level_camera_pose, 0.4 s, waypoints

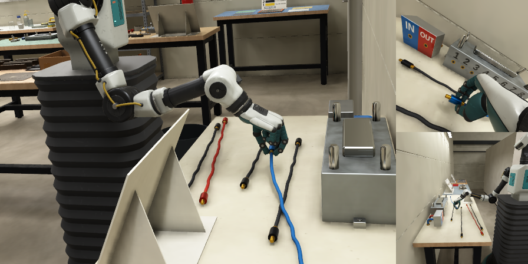R 157 462 1299, 11 99 13, 96 -7 -28, 11, tips 14 31 124, 25 57 125, 5 56 126, -10 42 56, -22 42 51. Base. Camera 521, -3 29 96, 100 9 0
R539615575511599513596493472011t500500500i500500500m500500500r500500500l500500500 B500500500

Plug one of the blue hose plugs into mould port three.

R540615576510599512596493472000t503526491i497488495m500488494 B495565528
